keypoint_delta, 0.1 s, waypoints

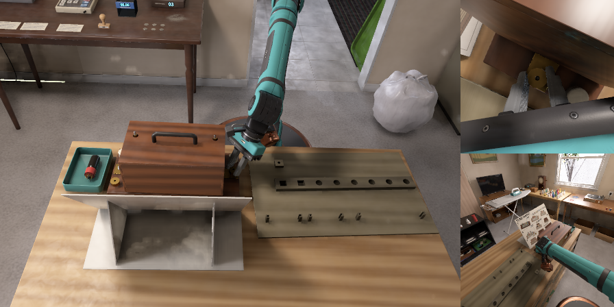R 61 908 805, -36 89 -27, -61 0 79, 25. Camera 954, 4 72 69, 100 -5 0

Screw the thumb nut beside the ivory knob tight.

R509500468457500550502500556
